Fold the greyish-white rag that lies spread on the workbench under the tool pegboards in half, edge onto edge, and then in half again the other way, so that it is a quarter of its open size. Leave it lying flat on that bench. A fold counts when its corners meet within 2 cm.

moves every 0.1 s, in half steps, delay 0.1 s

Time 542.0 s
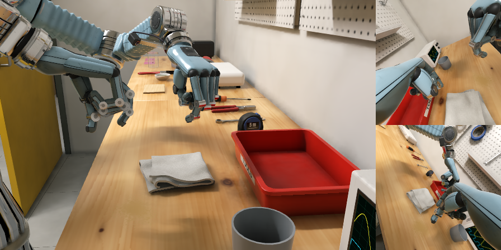C519 R458547390506600493582500558016t517560627i516617627m507570582r491563572l479561563e371455349 L497554414491599494451500587000t523419582i520410627m507431583r490437572l478440563e440530506

R472500457 L466554450506508491500i499500500m500500499
R477500461 L465558447506508491500
R481500467 L467564452504508491500
R484500474 L473568465503506493500
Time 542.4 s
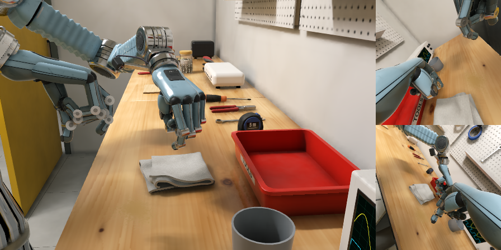C519 R452547380506600493581500558016t517560627i516617627m507570582r491563572l479561563e365453345 L489566403498600499456500590000t523419582i519410627m507431582r490437572l478440563e438537500

R489498485 L482568486501504496500
L491562501
L495548507
R500500500 L497536507
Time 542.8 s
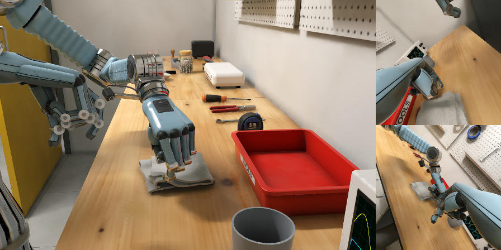C519 R450547378505600493581500558016t517560627i516617627m507570582r491563572l479561563e364453344 L486580400500600500458500591000t523419582i519410627m507431582r490437572l478440563e434542499

L499520504i501500500
hold
L499500502
hold
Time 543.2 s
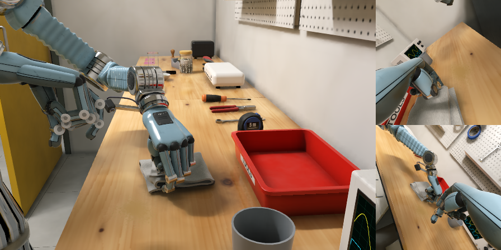C519 R450547378505600493581500558016t517560627i516617627m507570582r491563572l479561563e364453344 L486584401500600500458500591000t523419582i520410628m507431582r490437572l478440563e433543499

hold
Li499500500
L500500500504500501500
L501502496515498506500
L502504494523498512500
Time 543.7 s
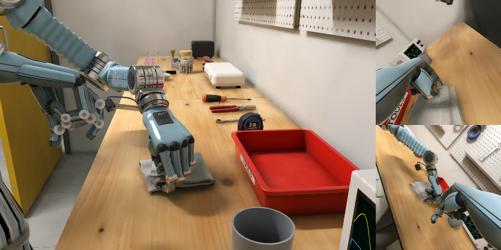C519 R450547378505600492581500558016t517560627i516617627m507570582r491563572l479561563e364453344 L486584401498600505458495591000t523419582i519410627m507431582r490437572l478440563e434542498

L502504494529500514500
R500500500 L500502500527500513500
L497500507517500507500
L495498513
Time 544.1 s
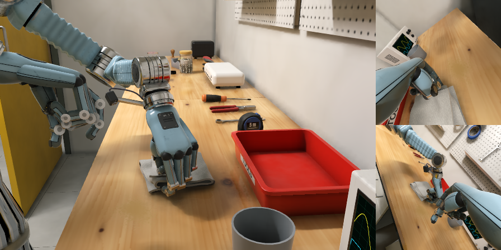C519 R450547377505600493581500558016t517560627i516617627m507570582r491563572l479561563e364453344 L486585402490597522459476588000t523419582i519410627m507431582r490437572l478440563e441537491

L494498515
L495496513
L495494507
L497488503
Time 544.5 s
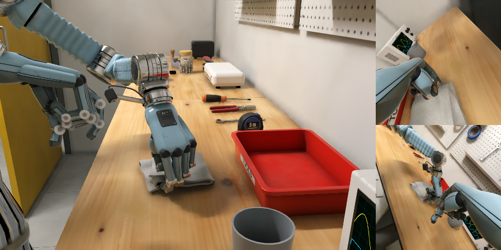C519 R450547378505600493581500558016t517560627i516617627m507570582r491563572l479561563e364453344 L485584405490597522459476588000t523419582i519410628m507431582r490437572l478440563e440537493

L495482502
L496480500
L496480499
L496482499
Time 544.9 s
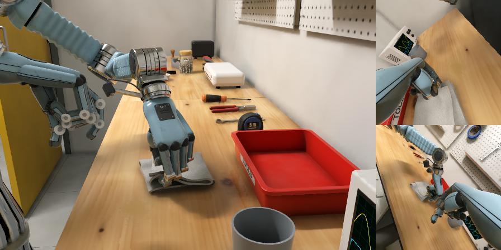C519 R450547378505600493581500558016t517560627i516617627m507570582r491563572l479561563e364453344 L484580405490597522459476588000t523419582i519410628m507431582r490437572l478440563e441536494

L498488499
L500494500
hold
hold
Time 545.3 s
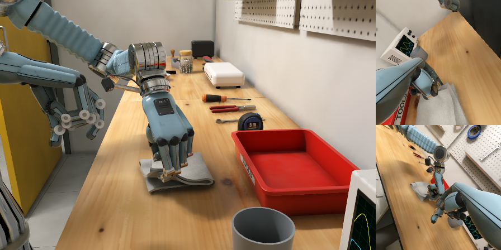C519 R450547378505600493581500558016t517560627i516617627m507570582r491563572l479561563e364453344 L484579405490597522459476588000t523419582i519410628m507431582r490437572l478440563e441536494

L501504498
L503510497499500502500
L503514493
L504516491
L502514490
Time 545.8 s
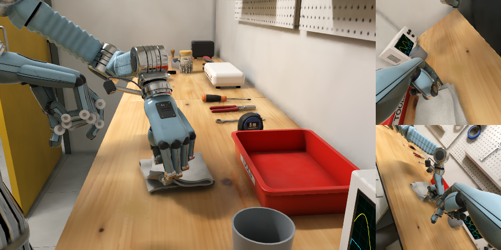C519 R450547378505600493581500558016t517560627i516617627m507570582r491563572l479561563e364453344 L485581403489597522459475588000t523419582i519410628m507431582r490437572l478440563e441536492

L503510488
L504504484
L506500479
L507490477
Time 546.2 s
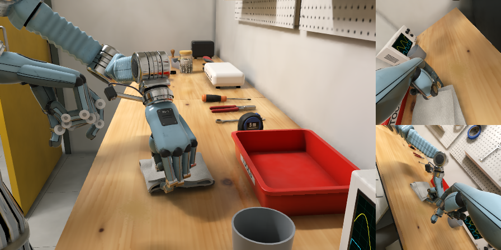C519 R450547378505600493581500558016t517560627i516617627m507570582r491563572l479561563e364453344 L486583401489597522459475588000t523419582i519410628m507431582r490437572l478440563e442537489

L510478480498500499500
L512456487491500494500
L514438497482500491500
L521420513478500489500
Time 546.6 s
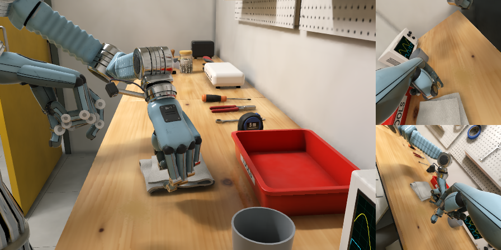C519 R450547377505600493581500558016t517560627i516617627m507570582r491563572l479561563e364453344 L488576396492598518459480589000t523419582i519410628m507431582r490437572l478440563e443535488

L531412525480500490500
L537410532482500491500
L540416535483500493500
L537432532491500496500
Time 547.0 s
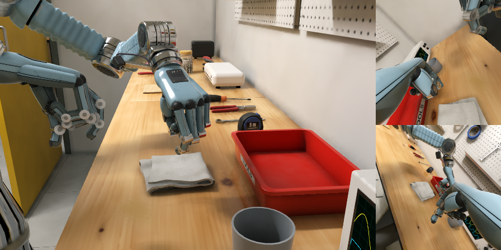C519 R450547378505600493581500558016t517560627i516617627m507570582r491563572l479561563e364453344 L495557401499600503458497591000t523419582i519410628m507431582r490437572l478440563e445530497

L529450525496500499500
L514472512
hold
L500498500
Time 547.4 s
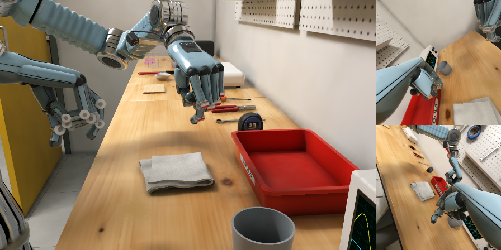C519 R450547378505600493581500558016t517560627i516617627m507570582r491563572l479561563e364453344 L501549405500600500458500591000t523419582i519410628m507431582r490437572l478440563e446526498

hold
hold
Lt500500506i498491503
Lt498510529i497472505
Lt495534543i497456505l501500500
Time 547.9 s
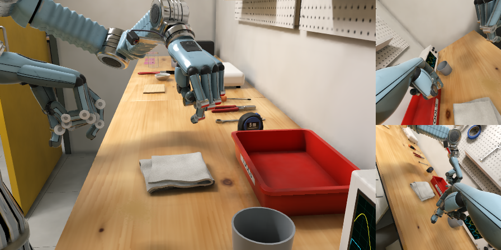C519 R450547378505600493581500558016t517560627i516617627m507570582r491563572l479561563e364453344 L501548405500600500458500591000t523419585i518406629m507431582r490437572l478440563e446526498

Lt494551537i498448498
Lt495549517i500460494l502500500
Lt498530502l501500500
Lt499513498
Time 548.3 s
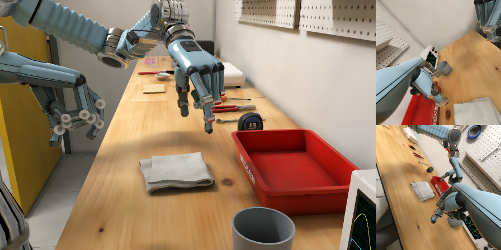C519 R450547378505600493581500558016t517560627i516617627m507570582r491563572l479561563e364453344 L501548405500600500458500591064t516471629i516349629m507431582r490437572l479439563e446526498

Lt500505498l501500500
hold
Lt500502499
Lt500501500
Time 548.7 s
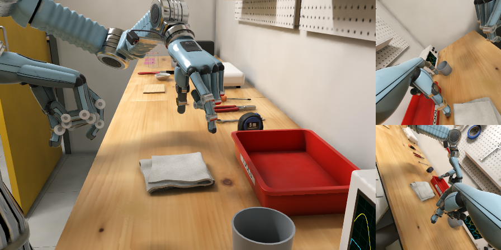C519 R450547378505600493581500558016t517560627i516617627m507570582r491563572l479561563e364453344 L501548405500600500458500591072t516476627i516345627m507431582r490437572l479440563e446526498

hold
hold
hold
hold
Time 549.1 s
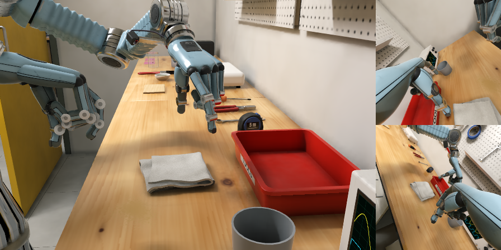C519 R450547378505600493581500558016t517560627i516617627m507570582r491563572l479561563e364453344 L501548405500600500458500591073t516478627i516345627m507431582r490437572l479439563e446526498

hold
hold
hold
hold
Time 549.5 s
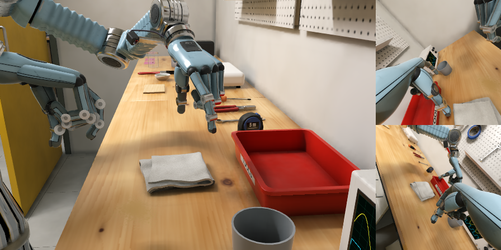C519 R450547378505600493581500558016t517560627i516617627m507570582r491563572l479561563e364453344 L501548405500600500458500591073t516478627i516345627m507431582r490437572l479439563e446526498

done
